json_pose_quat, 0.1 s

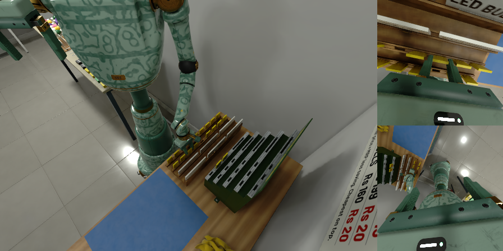R 342 -65 714, 0 0 -100, 0 -100 0, 110. L 280 296 77, 16 18 -97, 74 -67 0, 35. Base. Camera 728 337 959, -57 -4 -82, -3 100 -3
{"right": {"position": [0.342, -0.065, 0.714], "rotation": [0.000, -1.000, 0.000, 0.001], "gripper": 0.110}, "left": {"position": [0.280, 0.296, 0.077], "rotation": [0.050, -0.907, -0.404, -0.110], "gripper": 0.035}, "base": [0.000, 0.000, 0.000]}

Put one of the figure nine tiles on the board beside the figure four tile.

{"left": {"position": [0.280, 0.296, 0.083], "gripper": 0.000}}
